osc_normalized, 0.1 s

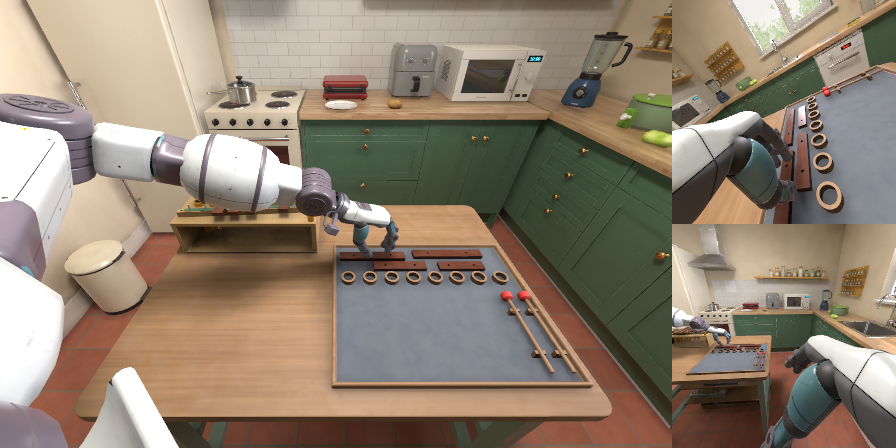R 401 -551 1152, -7 55 -83, 92 36 15, 119, tips 21 -13 152, 30 130 154, 6 130 155. L 694 320 868, 16 -14 -98, -84 50 -21, 32, tips 21 -32 153, 34 -84 155, 9 -84 155. Base. Head 40 38. Camera 212 56 1371, 60 51 -61, 65 -76 0

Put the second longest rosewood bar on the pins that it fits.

[0.000, 0.000, 0.000, 0.000, 0.000, 0.000, -1.00, 0.000, 0.000, 0.000, 0.000, 0.000, 0.000, 0.000, 0.000, 0.000, 0.004, 0.009, 0.001, 0.002, 0.013, 0.090, 0.47, 0.000, 0.000, 0.000, 0.000, 0.000, 0.000, 0.000, 0.000, 0.000, 0.000, 0.000, 0.000, 0.000, 0.000]
